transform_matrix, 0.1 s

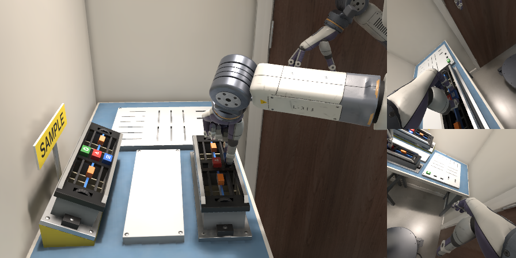R 332 44 138, -20 2 -98, 71 69 -13, 96, tips 15 -12 123, 21 106 124, 4 106 125, -13 107 122, -28 104 102. L 178 489 77, 0 0 -100, -86 51 0, 11, tips 15 -29 124, 15 -64 126, 7 -45 62, -10 -43 56, -22 -42 51. Base. Camera -352 943 470, 74 -51 -44, -56 -83 1
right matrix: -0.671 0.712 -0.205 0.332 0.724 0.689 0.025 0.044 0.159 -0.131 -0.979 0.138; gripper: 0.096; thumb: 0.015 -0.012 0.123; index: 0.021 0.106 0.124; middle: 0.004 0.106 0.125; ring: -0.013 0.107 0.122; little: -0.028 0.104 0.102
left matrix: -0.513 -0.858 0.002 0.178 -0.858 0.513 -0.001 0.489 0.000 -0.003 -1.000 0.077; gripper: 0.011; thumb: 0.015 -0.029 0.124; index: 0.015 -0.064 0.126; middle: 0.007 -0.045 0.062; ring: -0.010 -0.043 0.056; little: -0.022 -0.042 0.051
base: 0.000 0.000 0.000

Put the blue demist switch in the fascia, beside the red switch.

left matrix: -0.513 -0.858 0.002 0.178 -0.858 0.513 -0.001 0.489 -0.001 -0.002 -1.000 0.074; gripper: 0.000; thumb: 0.016 -0.043 0.120; index: 0.017 -0.050 0.122; middle: 0.007 -0.044 0.063; ring: -0.011 -0.044 0.055; little: -0.021 -0.041 0.052
